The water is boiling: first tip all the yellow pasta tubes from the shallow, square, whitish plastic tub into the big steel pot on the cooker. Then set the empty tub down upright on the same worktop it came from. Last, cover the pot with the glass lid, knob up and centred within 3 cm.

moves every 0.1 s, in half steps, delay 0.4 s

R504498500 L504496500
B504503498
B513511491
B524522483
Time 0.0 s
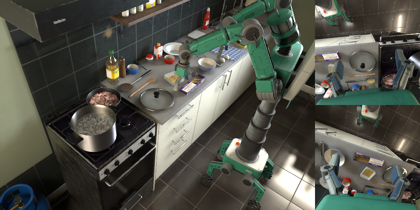C542 R619720639502600504446504416116e696638659 L544727555501600500445501416116e621637549

B534531476
R485500493 B541536472
B543537471
B539533474
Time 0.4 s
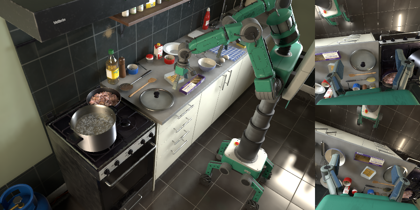C542 R618720640501600504445504417116e694638659 L542726558500600500444500417116e618637549

B531525479
B519514487
hold
hold
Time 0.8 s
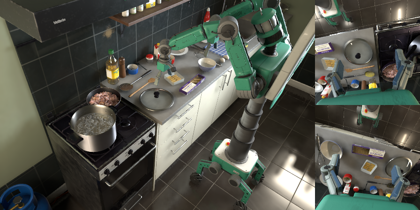C542 R597721644503600504438505421116e677638656 L515728567502600500438501422116e593638553

hold
hold
hold
hold
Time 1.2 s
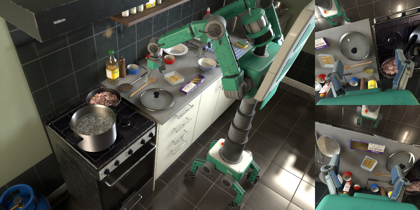C542 R590720646503600504436505423116e671637657 L505728572502600500435501424116e582637558

hold
hold
hold
hold
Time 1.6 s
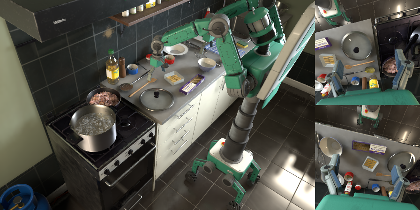C542 R592720648502600503436504423116e671638657 L507727574501600499435500424116e582637558

R499504506500496500460 L505494503 B500500500
R490512505500490500460e475518522
R480522506500484500460e465528537 L503498499
R470530510500478500500e459534536
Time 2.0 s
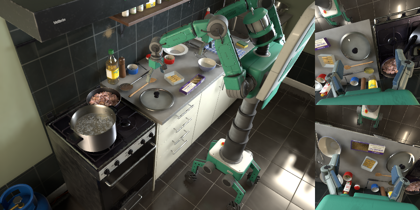C542 R591720646503600504436505423116e670638656 L506728572501600500435501424116e581637557

R463540514500472500460
R457544516499468502460
R457546513499466502460
R459546512501466503460
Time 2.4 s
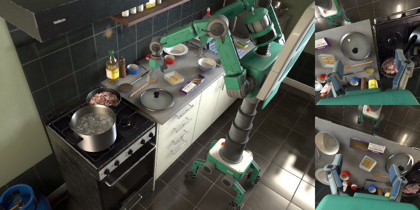C542 R588724647503600504443505418096e666641660 L507727572501600500435501424116e581637557

R462546512502466501460
R464546513502466501460
R466548512499464502470
R469548511499464502500
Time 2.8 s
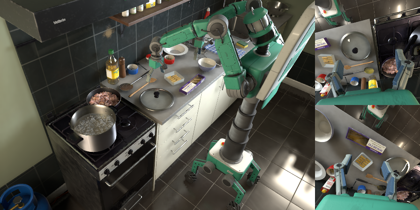C542 R578734650502600504463504407075e656649665 L506728572501600500435501424116e581637557

R473548514499466502500
R476546511501466503500
R478546510501466503500
R481546507502466501500
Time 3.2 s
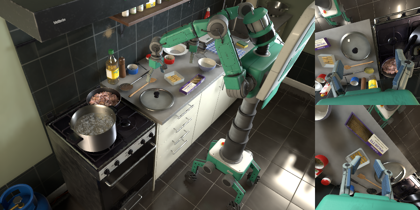C542 R570744653501600504488504401036e647659669 L506728572501600500435501424116e581637557

R484546507500466500500
R485546505500466500500e475556513
R487548506501466503500
R490550505501466503500
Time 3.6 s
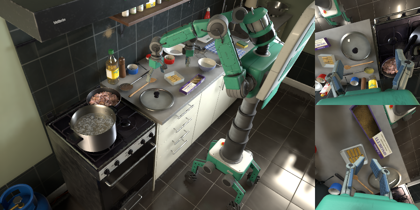C542 R564755655499600504513504401018e641669671 L506728572501600500435501424116e582637557

R491548506500466500500
R492546505500466500500
R495544504499474502500 L503496499
R499542502501484503500
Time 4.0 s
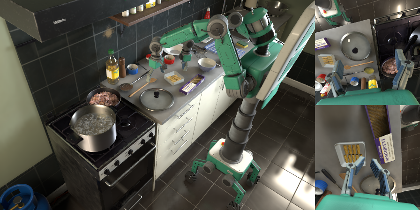C542 R560765657498600504537504407018e636679674 L506728572501600500435501424116e582637557

R500534500501492503500
R501526498
R503514499500500500500
R504504500
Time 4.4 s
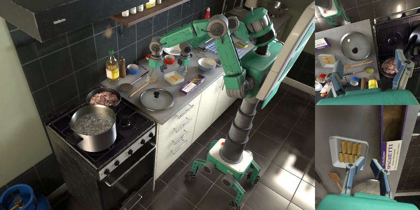C542 R558776658498600503556504417018e633687675 L506727572501600500435501424116e582637557

hold
hold
hold
hold
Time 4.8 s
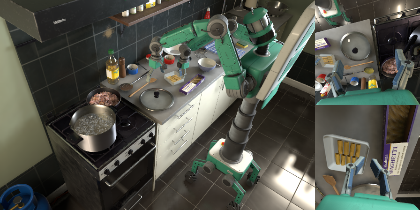C542 R557781657497600503558504419018e632691674 L506727572501600500435501424116e582637557

R506494501
hold
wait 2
R504504500
R506514501
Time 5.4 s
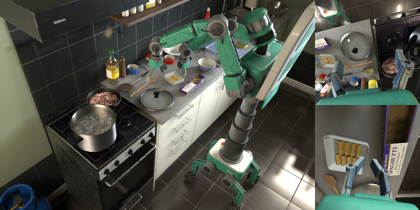C542 R558781658497600503558504418018e632691675 L506727572501600500435501424116e582637557

R508526503
R506532501
R506536501
R505536503
R505530503
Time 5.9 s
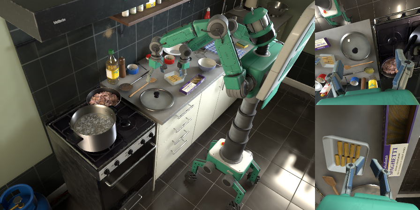C542 R558782658497600503558504418018e632692675 L506727572501600500435501424116e582637557

R504520500
R504508500
hold
hold
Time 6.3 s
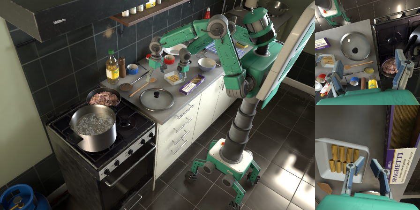C542 R558790658497600503558504418018e631696675 L506727572501600500435501424116e582637557

hold
R503496499500500500482
hold
hold
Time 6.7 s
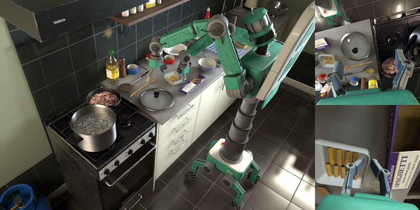C542 R559793658497600503558504418018e630698675 L506727572501600500435501424116e582637557

hold
R504498500
hold
hold
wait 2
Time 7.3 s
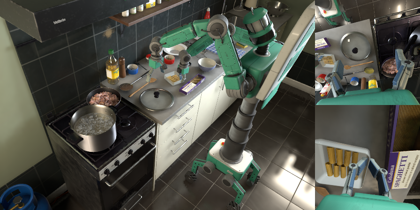C542 R559793658497600503558504418003e630698674 L506727572501600500435501424116e582637557

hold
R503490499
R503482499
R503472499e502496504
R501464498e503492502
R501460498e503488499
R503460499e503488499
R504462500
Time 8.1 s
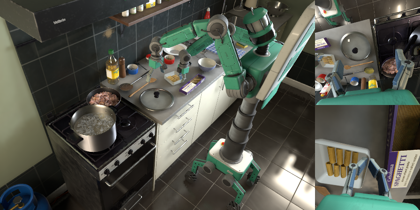C542 R558792658498600503558504418003e630697674 L506728572501600500435501424116e582637557

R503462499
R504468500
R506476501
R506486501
